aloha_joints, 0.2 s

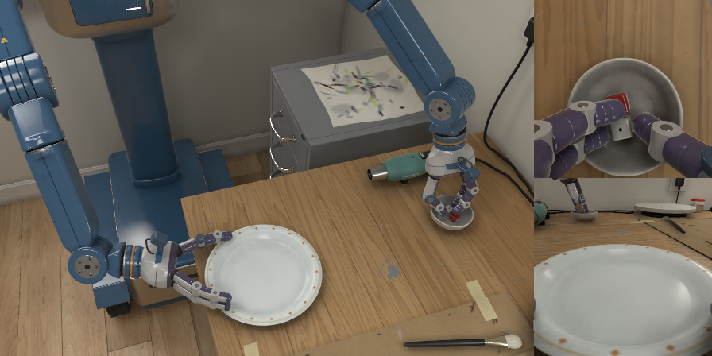R joints 80 -10 43 104 -67 -59, 667 97 32, 26 95 -14, 97 -25 8, 126, tips 0 -74 146, 12 74 147, -12 74 147. L joints 105 35 49 -4 -34 55, 661 568 33, 31 10 -95, -2 -99 -12, 11, tips 0 16 145, 12 -7 143, -12 -17 146. Torso joints 680. Camera 1182 30 823, -65 19 -73, 28 96 0
[1.827, 0.615, 0.854, -0.074, -0.596, 0.960, 0.08, 0.000, 0.016, 0.145, 0.012, -0.007, 0.143, -0.012, -0.017, 0.146, 1.405, -0.172, 0.751, 1.824, -1.173, -1.035, 1.00, 0.000, -0.074, 0.146, 0.012, 0.074, 0.147, -0.012, 0.074, 0.147, 0.680]

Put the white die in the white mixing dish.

[1.845, 0.617, 0.863, -0.091, -0.604, 0.971, 0.10, 0.000, 0.015, 0.145, 0.012, -0.009, 0.143, -0.012, -0.019, 0.147, 1.398, -0.171, 0.746, 1.821, -1.169, -1.038, 1.00, 0.000, -0.072, 0.147, 0.012, 0.074, 0.147, -0.012, 0.074, 0.146, 0.680]
